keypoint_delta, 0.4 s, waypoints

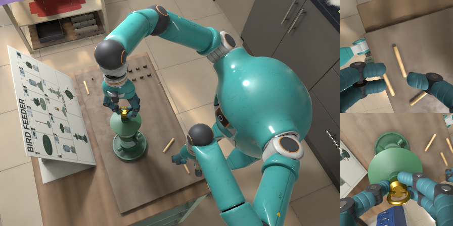R -89 749 400, 7 99 -11, 99 -8 -10, 12, tips 0 -15 145, 12 10 145, -12 17 146. L 134 935 302, 0 100 0, -100 0 -8, 24, tips 0 21 130, 12 -20 130, -12 -20 131. Base. Camera 1019, 6 88 47, 100 -7 0

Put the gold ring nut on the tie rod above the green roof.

R499501500496501501504500500t500497500i500503500m500502500 L500500500t500500500i500500500m500500500 B500500500
